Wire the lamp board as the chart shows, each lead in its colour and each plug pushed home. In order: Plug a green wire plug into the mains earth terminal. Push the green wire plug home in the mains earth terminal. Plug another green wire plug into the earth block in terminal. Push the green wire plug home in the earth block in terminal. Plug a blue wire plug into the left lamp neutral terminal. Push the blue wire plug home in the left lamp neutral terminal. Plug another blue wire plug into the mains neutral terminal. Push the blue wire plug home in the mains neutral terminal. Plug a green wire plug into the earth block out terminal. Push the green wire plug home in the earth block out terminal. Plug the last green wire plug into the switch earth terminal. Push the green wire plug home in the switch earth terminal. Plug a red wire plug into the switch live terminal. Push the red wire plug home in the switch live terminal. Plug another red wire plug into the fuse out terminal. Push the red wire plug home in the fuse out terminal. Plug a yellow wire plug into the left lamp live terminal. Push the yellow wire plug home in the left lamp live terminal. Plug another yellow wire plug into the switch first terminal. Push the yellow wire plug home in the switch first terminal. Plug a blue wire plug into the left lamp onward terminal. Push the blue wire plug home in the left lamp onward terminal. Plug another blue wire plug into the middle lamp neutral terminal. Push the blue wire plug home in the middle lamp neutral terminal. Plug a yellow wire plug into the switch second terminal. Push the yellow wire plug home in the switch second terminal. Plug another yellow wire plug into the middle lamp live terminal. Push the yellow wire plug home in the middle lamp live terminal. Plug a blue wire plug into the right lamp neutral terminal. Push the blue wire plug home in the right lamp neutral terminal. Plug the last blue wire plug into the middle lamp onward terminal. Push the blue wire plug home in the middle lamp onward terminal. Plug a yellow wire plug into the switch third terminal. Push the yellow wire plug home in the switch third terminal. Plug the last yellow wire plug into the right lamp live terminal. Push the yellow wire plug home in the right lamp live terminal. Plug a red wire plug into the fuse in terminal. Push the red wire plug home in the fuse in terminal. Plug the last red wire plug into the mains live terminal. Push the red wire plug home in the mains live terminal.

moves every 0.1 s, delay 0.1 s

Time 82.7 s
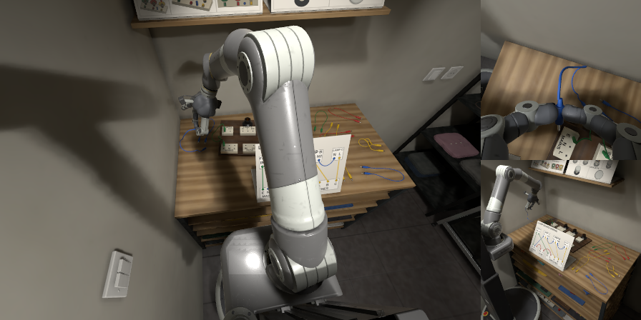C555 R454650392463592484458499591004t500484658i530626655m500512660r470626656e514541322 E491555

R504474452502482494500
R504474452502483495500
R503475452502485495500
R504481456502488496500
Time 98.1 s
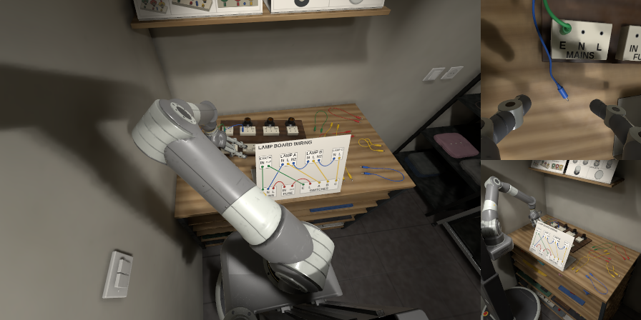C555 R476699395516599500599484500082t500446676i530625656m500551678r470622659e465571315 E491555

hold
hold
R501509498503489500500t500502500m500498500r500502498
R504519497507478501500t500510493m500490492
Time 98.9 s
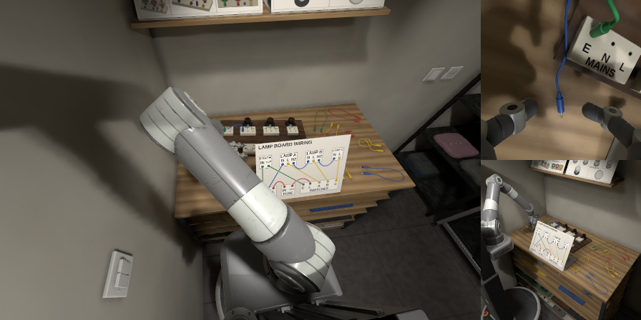C555 R479710394508598519590485542054t500459666i530625656m500536664r470621660e470566318 E491555

R502522498504489502500m500490498
R501517499t500503498m500488500
R500509499t500502500m500495500
Rt500503502m500495500
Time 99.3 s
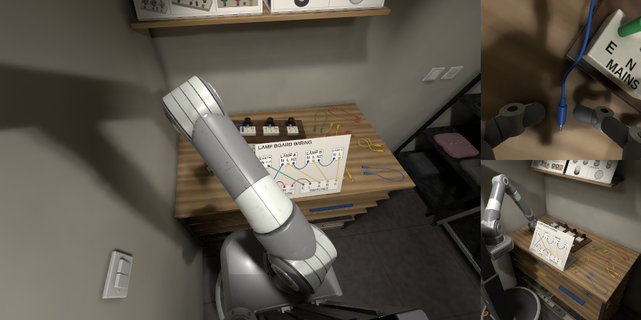C555 R479718393503597524583484554031t500469656i530625656m500523660r470621660e478566326 E491555

R501502500t500503502m500497500
Rt500504502
Rt500506502
Rt500505501
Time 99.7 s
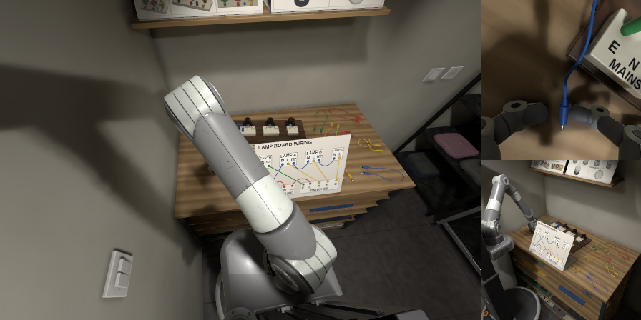C555 R479719393502597524583485553024t500472657i530625656m500520660r470621660e479566327 E491555

Rt500504501
Rt500504501m500495500
hold
Rt500504501m500495500
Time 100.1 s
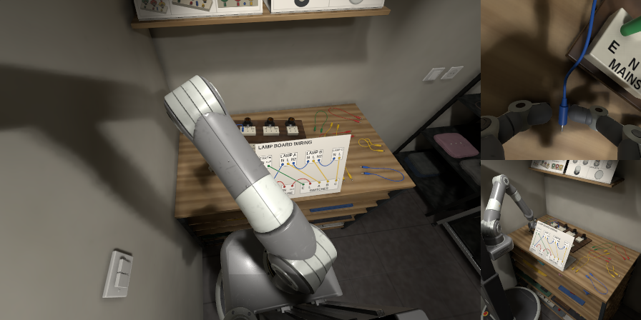C555 R479719393502597524583485553017t500477657i530625656m500518660r470621660e479566327 E491555

Rt500504500m500494499
hold
Rt500504500m500495500
Rt500504500m500499500
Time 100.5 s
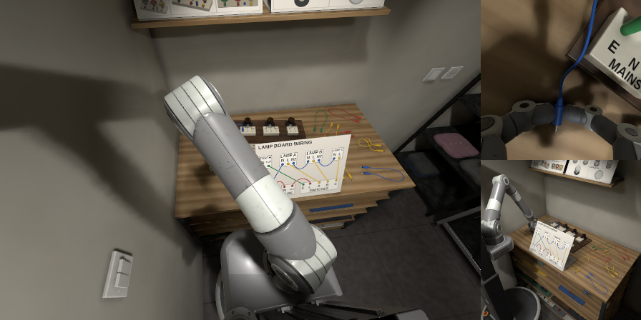C555 R479719393502597524583485553007t500481657i530625656m500512660r470621660e479566327 E491555

Rt500501499i500498501m500496498r500503497
Ri500495504m500495497r500501499
Rt500502499i500494505m500493497
Ri500497503r500501499
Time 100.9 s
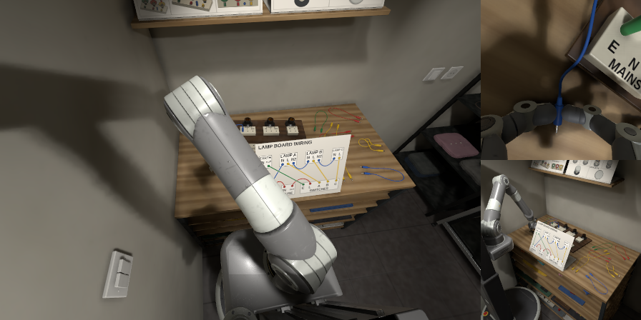C555 R479719393503597524583485553005t500482657i530622659m500510660r470620661e479566327 E491555

Ri500496503m500495498r500501499
Rt500504499i500495504m500494497r500500499
Ri500507494r500504496
Ri500510491r500505496
Ri500510490r500505496
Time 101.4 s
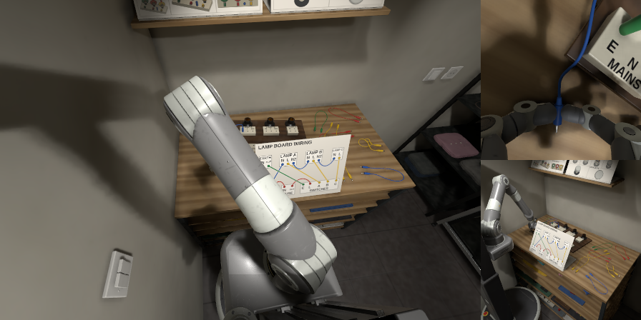C555 R479719393503597524583484553004t500483657i530624658m500510660r470616664e479566327 E491555

Ri500503497
Ri500503497r500504496
Ri500503497r500504496
hold
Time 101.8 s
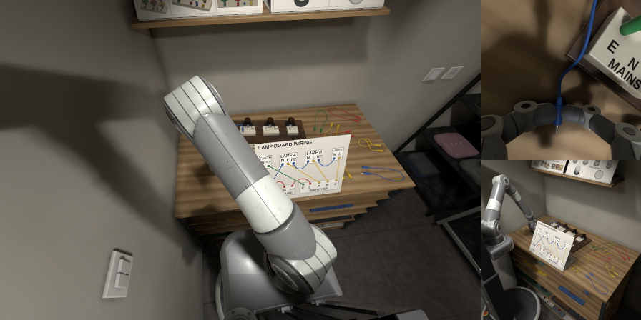C555 R479719393503597524583484553004t500483657i530629653m500510660r470621660e479566327 E491555

hold
hold
hold
R501490500i500499501r500502498
R501478501
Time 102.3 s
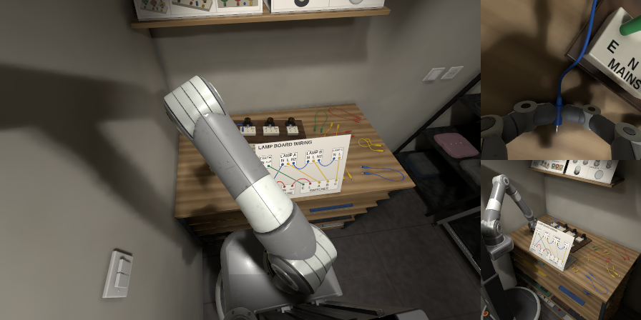C555 R479719393503597524583485553004t500483657i530631651m500510660r470624657e479566327 E491555

R502470503502506502500
R503467504505512504500i500498501
R503463506510516508500i500498502
R504461507514518511500i500497503r500500501
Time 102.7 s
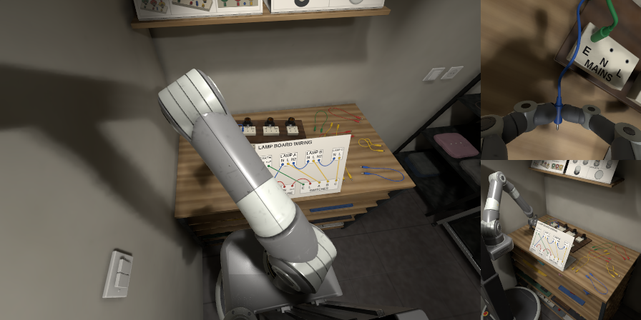C555 R480707394502596528588486545004t500483658i530629653m500510660r470626655e480558320 E491555

R504462506517519511500
R503464506518520509500
R502466505519520506500
R501470504519519503500e492492477
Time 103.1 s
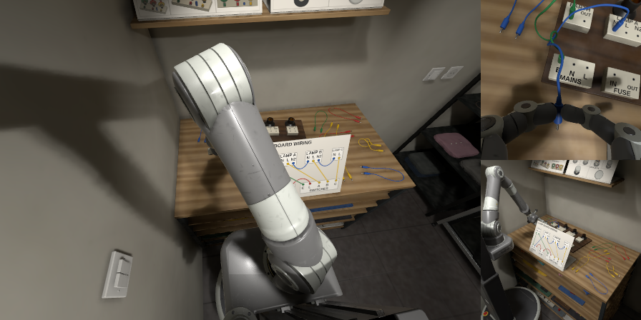C555 R481688398499585553599494510004t500483658i530626656m500510660r470626656e492543311 E491555

R501483502512512501500e490498485
R500495501505504499500e494501495
hold
hold
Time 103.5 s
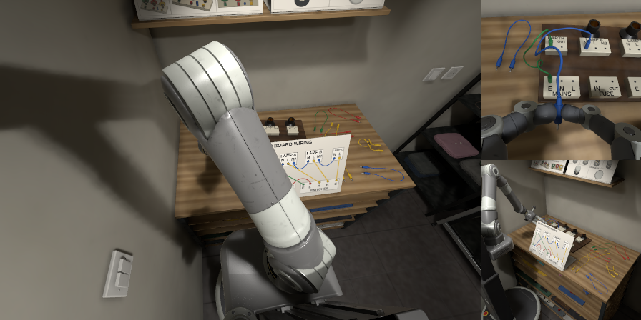C555 R482681399506576565600496495004t500483658i530626656m500510660r470626656e490543307 E491555

R500500500500500500500
R500500500
hold
hold
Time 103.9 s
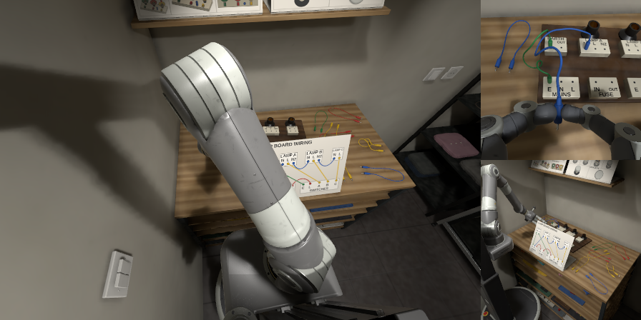C555 R482681399507576565600495495004t500483658i530626656m500510660r470626656e490543307 E491555

R500489504507509499500
R500477508514518498500
R499475508515520498500e474510483
R501479510514521497500e483510497
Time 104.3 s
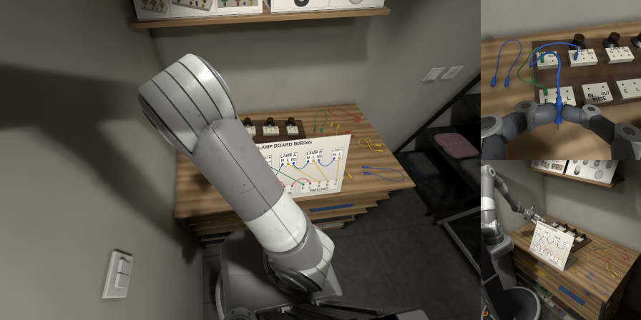C555 R482675402519567572597496478004t500483658i530626656m500510660r470626656e484544303 E491555

R504482514512522497500e487513506
R505485518510524498500e490516517
R505488521508527498500e492521527
R507497525504530500500e492529536
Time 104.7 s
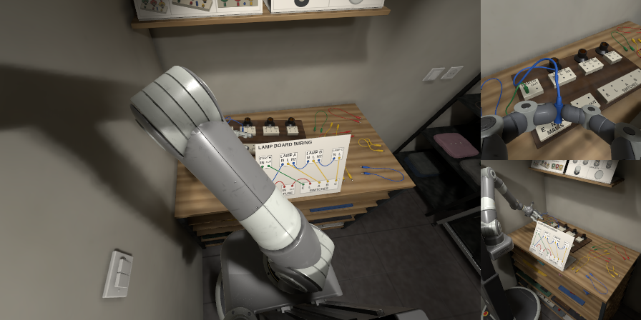C555 R484667408546554571584500446004t500483658i530626656m500510660r470626656e479549305 E491555

R509507527501530502500e491537540
R509517525498529502500e492543542
R509527519495528503500e500548548
R508535513496526502500e506553549
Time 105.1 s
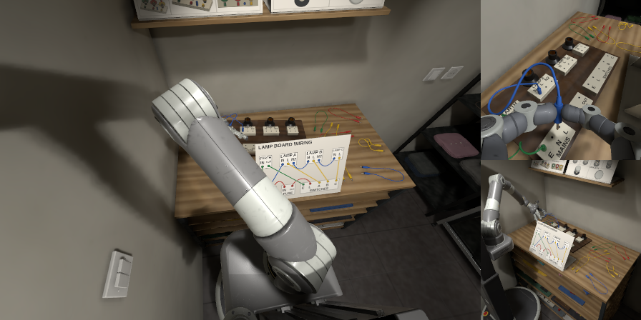C555 R488671418571556543552501414004t500483658i530626656m500510660r470626656e475564321 E491555

R508538508500523497500e504560543
R507538503503520494500e504564538
R505539501503514494500e507558529
R504539501502508496500e507550521
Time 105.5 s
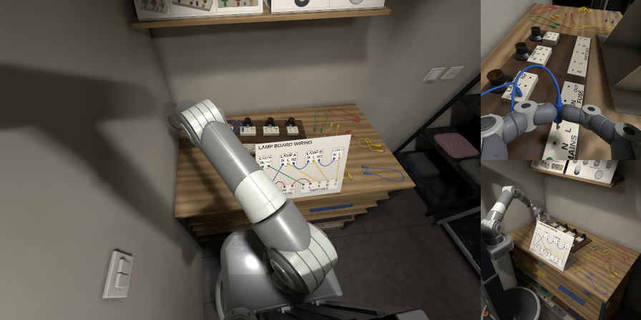C555 R491688420583553516520499402004t500483658i530626656m500510660r470626656e478590341 E491555

R502533500501504498500e508537514
R500525500e506524508
R500514500e504512505
hold
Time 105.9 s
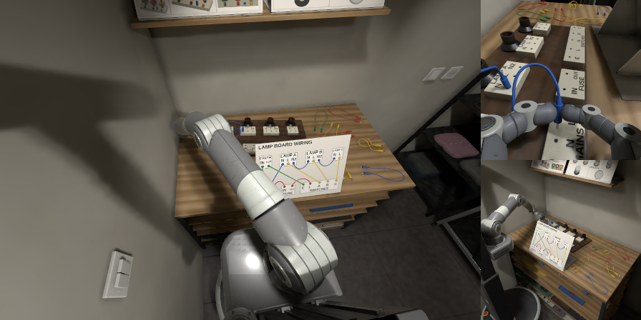C555 R492701420586550512514500401004t500483658i530626656m500510660r470626656e480608348 E491555

hold
hold
R496503500500499502500
R492506500500499503500e501504503
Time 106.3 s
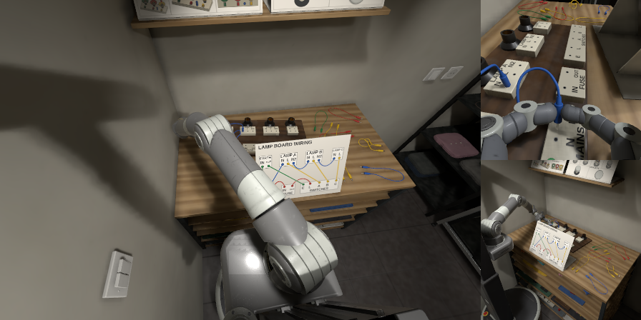C555 R491701420585550512514500401004t500483658i530626656m500510660r470626656e481609348 E491555

R494507500e504507504
R499507500e505506504
R500505499e503504503
R498502499e503504503
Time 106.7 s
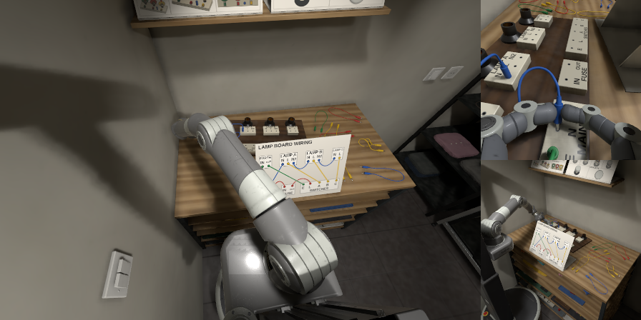C555 R489704420584552513515500401004t500483658i530626656m500510660r470626656e482611349 E491555

R496501499500500503500r500501499e505498504
R495500500499500506500e510492506
R495499499499500507500e511489506
R495500499499500507500e509490505
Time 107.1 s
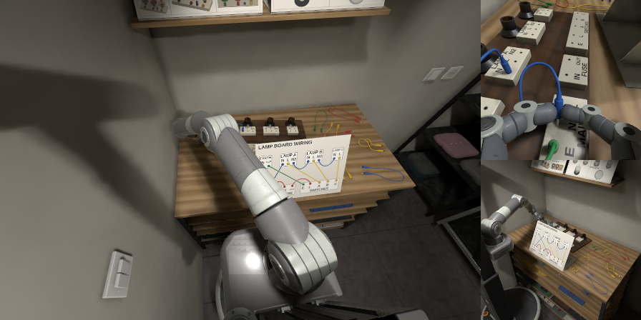C555 R488705420581557512515500401004t500482658i530626656m500510660r470626655e485610351 E491555

R495500499499500506500e511491505
R495500499499500506500e512491505
R496501499499500507500
R496502499499500507500
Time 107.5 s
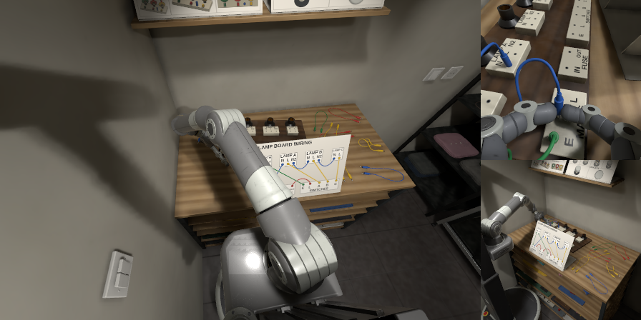C555 R485705420575566512515500401004t500482658i530626656m500510660r470626655e491604354 E491555

R496502499
R497502499
R498503500
R500503500
